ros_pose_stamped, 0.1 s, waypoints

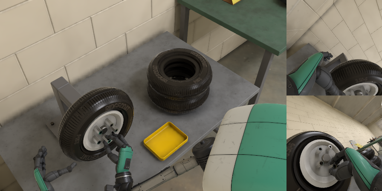R 583 -48 229, 99 -16 0, -13 -79 59, 9, tips 16 33 124, 24 56 125, 6 58 125, -10 42 56, -22 42 51. L 646 126 274, 19 -98 -1, -98 -19 1, 96, tips 15 21 118, 21 -115 119, 4 -115 120, -13 -116 117, -28 -113 96. Base. Camera 25 358 1208, 45 -50 -74, -77 -64 -4
right_pose: {position: {x: 0.5833, y: -0.0482, z: 0.2290}, orientation: {x: 0.688, y: 0.167, z: 0.650, w: 0.275}}
right_gripper: {position: 0.0093}
right_thumb: {thumb_x: 0.0155, thumb_y: 0.0329, thumb_z: 0.1242}
right_index: {index_x: 0.0240, index_y: 0.0561, index_z: 0.1252}
right_middle: {middle_x: 0.0056, middle_y: 0.0584, middle_z: 0.1252}
right_ring: {ring_x: -0.0102, ring_y: 0.0420, ring_z: 0.0564}
right_little: {little_x: -0.0218, little_y: 0.0418, little_z: 0.0514}
left_pose: {position: {x: 0.6464, y: 0.1264, z: 0.2744}, orientation: {x: 0.551, y: -0.449, z: 0.540, w: 0.451}}
left_gripper: {position: 0.0960}
left_thumb: {thumb_x: 0.0152, thumb_y: 0.0209, thumb_z: 0.1177}
left_index: {index_x: 0.0208, index_y: -0.1148, index_z: 0.1189}
left_middle: {middle_x: 0.0039, middle_y: -0.1154, middle_z: 0.1202}
left_ring: {ring_x: -0.0127, ring_y: -0.1157, ring_z: 0.1167}
left_little: {little_x: -0.0281, little_y: -0.1128, little_z: 0.0962}
base: {forward: 0.0000, left: 0.0000, turn_left: 0.000}

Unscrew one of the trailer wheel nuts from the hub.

right_pose: {position: {x: 0.5826, y: -0.0488, z: 0.2278}, orientation: {x: 0.651, y: 0.277, z: 0.598, w: 0.377}}
right_gripper: {position: 0.0000}
right_thumb: {thumb_x: 0.0138, thumb_y: 0.0463, thumb_z: 0.1200}
right_index: {index_x: 0.0224, index_y: 0.0505, index_z: 0.1228}
right_middle: {middle_x: 0.0056, middle_y: 0.0519, middle_z: 0.1226}
right_ring: {ring_x: -0.0095, ring_y: 0.0410, ring_z: 0.0574}
right_little: {little_x: -0.0212, little_y: 0.0410, little_z: 0.0520}
left_pose: {position: {x: 0.6465, y: 0.1262, z: 0.2746}, orientation: {x: 0.550, y: -0.454, z: 0.538, w: 0.448}}
left_thumb: {thumb_x: 0.0152, thumb_y: 0.0203, thumb_z: 0.1179}
left_index: {index_x: 0.0207, index_y: -0.1143, index_z: 0.1190}
left_middle: {middle_x: 0.0040, middle_y: -0.1145, middle_z: 0.1201}
left_ring: {ring_x: -0.0126, ring_y: -0.1152, ring_z: 0.1166}
left_little: {little_x: -0.0280, little_y: -0.1122, little_z: 0.0965}
base: {forward: 0.0001, left: 0.0000, turn_left: 0.000}
